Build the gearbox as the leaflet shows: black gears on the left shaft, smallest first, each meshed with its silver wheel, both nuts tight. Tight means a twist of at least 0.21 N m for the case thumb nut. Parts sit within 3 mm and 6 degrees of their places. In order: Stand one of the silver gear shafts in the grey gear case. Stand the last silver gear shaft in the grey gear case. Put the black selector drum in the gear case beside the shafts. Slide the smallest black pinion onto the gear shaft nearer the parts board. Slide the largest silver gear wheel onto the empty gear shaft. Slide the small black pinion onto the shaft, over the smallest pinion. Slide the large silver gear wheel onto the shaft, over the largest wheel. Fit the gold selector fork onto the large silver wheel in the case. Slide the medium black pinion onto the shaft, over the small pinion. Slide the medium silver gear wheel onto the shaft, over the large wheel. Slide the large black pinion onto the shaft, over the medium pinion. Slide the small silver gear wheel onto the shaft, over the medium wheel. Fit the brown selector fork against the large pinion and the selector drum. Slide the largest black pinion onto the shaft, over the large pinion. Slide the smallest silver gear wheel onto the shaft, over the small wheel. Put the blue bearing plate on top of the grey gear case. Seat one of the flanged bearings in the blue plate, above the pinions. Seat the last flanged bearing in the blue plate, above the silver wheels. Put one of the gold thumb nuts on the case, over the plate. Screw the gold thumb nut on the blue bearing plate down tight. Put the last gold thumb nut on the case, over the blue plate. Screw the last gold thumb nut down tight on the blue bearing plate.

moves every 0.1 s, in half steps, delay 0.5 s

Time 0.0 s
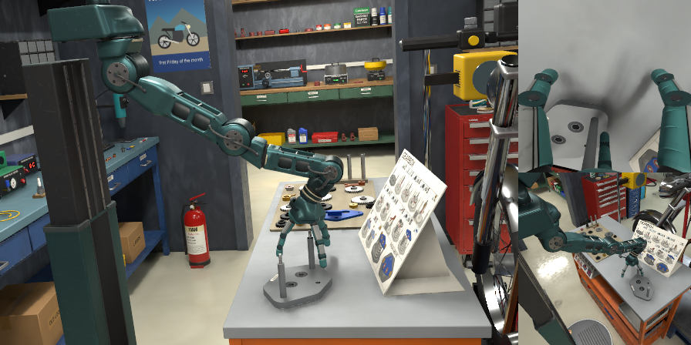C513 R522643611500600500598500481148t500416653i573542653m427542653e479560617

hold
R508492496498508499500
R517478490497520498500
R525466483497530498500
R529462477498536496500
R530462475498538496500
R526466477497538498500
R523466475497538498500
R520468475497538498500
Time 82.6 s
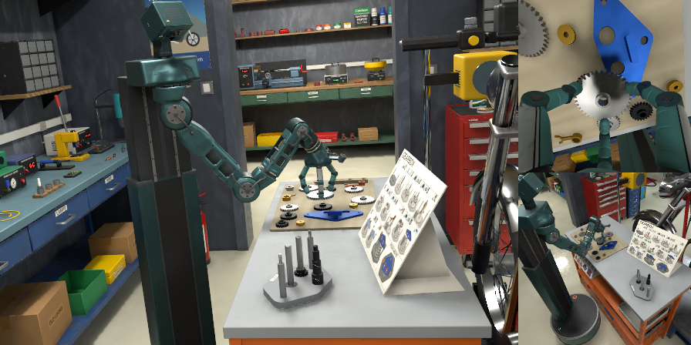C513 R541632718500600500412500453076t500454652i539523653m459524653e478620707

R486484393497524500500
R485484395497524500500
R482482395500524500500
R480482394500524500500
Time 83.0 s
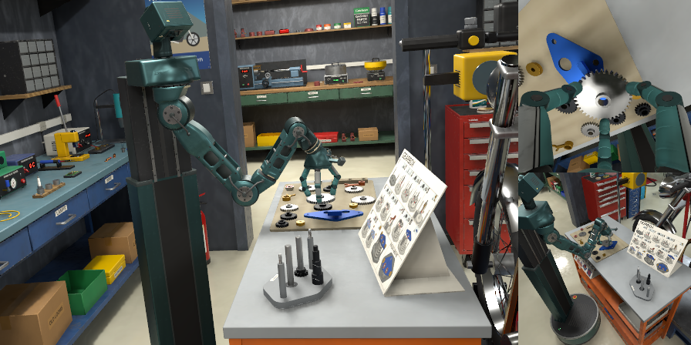C513 R539628695500600501405500468076t500453652i539523653m459524653e478620696

R479482396500524500500
R478480398498522499500
R475478398498522499500
R471474400498524499500
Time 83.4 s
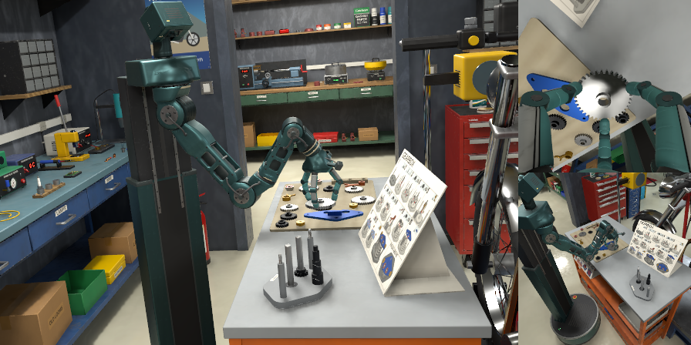C513 R536625673500600500401500486076t500453652i539523653m459524653e478618685

R468474405499524502500
R463474409499522502500
R458474408500522500500
R455474405498522499500
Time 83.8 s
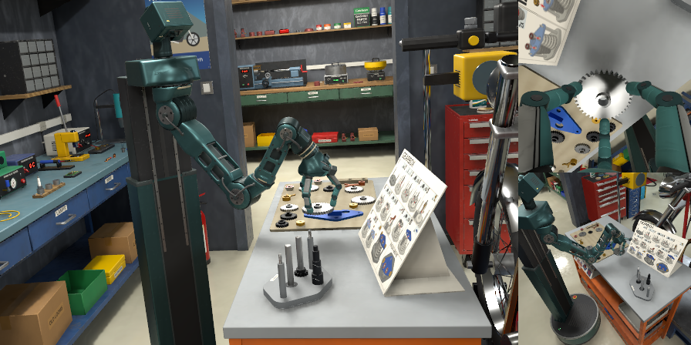C513 R531622650500600501400500503076t500453652i539523653m459524653e477615674

R455472405498520499500
R453472409500518500500
R450478409500518500500
R450486409497520500500
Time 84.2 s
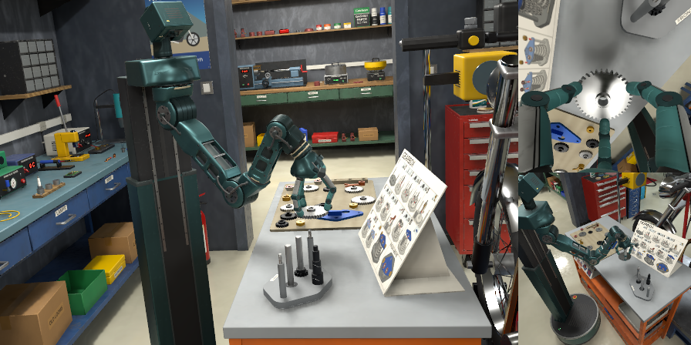C513 R524617629499600501402499521076t500453652i539523653m459524653e475610662

R458498415497518500500
R467506424498516499500
R477510444500512500500
R487508463500508500500
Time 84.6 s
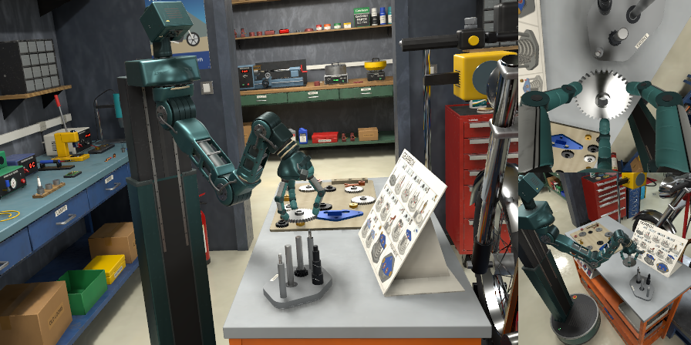C513 R514612609500600501406499535076t500453652i539523653m459524653e471604650

R497502483
hold
hold
hold
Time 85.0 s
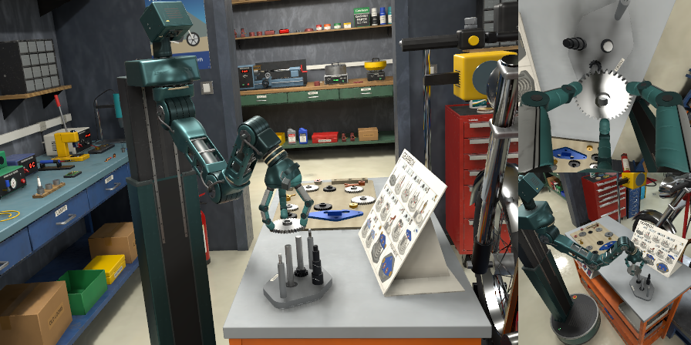C513 R506613591500600501412500547076t500453652i539523653m459524653e465600641

R499498502
hold
R500496490
R500494470
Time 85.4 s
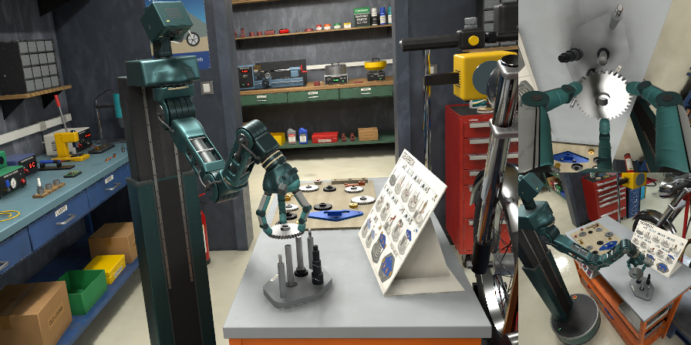C513 R505614587500600501413499549076t500453652i539523653m459524653e464598639

R500494453
R501496441
R499500447498500499500
R500506463
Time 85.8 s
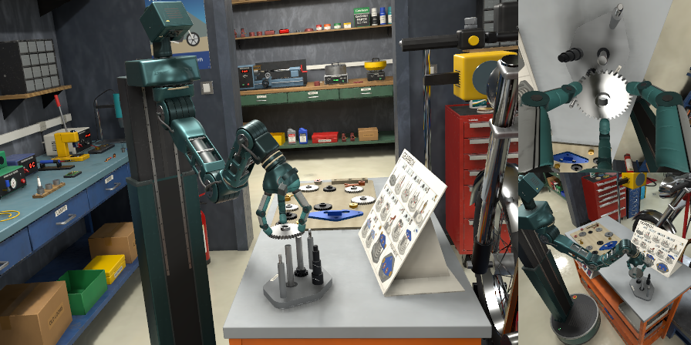C513 R505614587500600501413499549076t500453652i539523653m459524653e464599640

R501510481
R502510494
R500512500
R500514500
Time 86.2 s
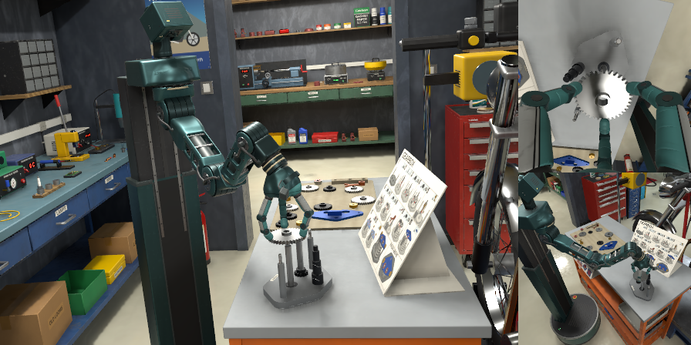C513 R505614577500600501413499549076t500453652i539523653m459524653e464592635

R500512500
R499504502
hold
hold
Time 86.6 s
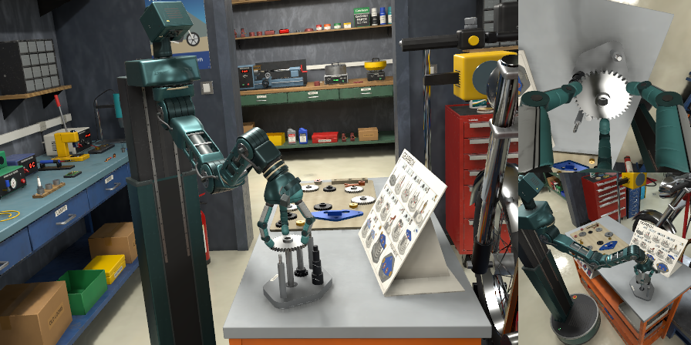C513 R505617573500600501413500549076t500453652i539523653m459524653e463590633

hold
hold
R499496502
hold
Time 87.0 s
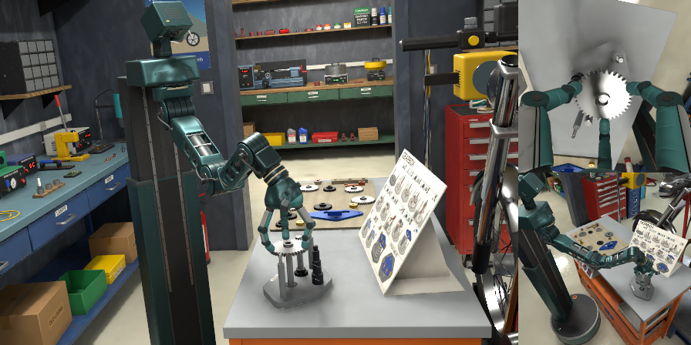C513 R505619573500600500413500549076t500453652i539523653m459524653e463591634

hold
R500516500
R500538500
R499554502
R499556502
R499558502
R500554500
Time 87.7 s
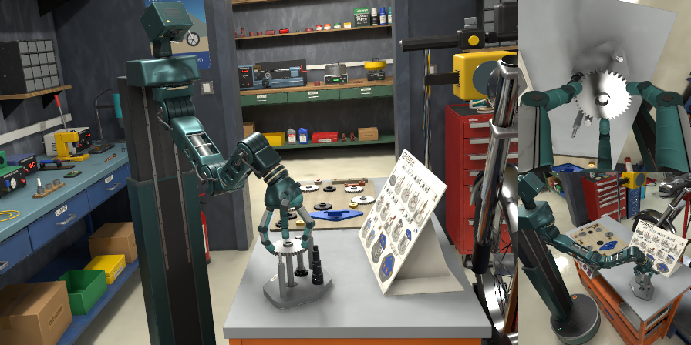C513 R505620573500600500413500549076t500453652i539523653m459524653e463592634

R500542500
R500528500
R499518502
R499514502
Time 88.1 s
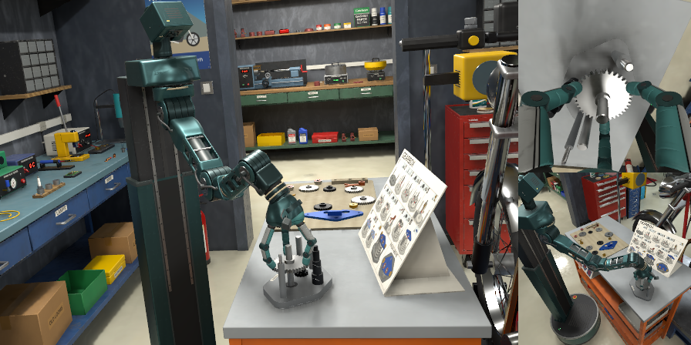C513 R505632573500600500413500549076t500453652i539523653m459524653e461596636

R500508500
hold
hold
hold
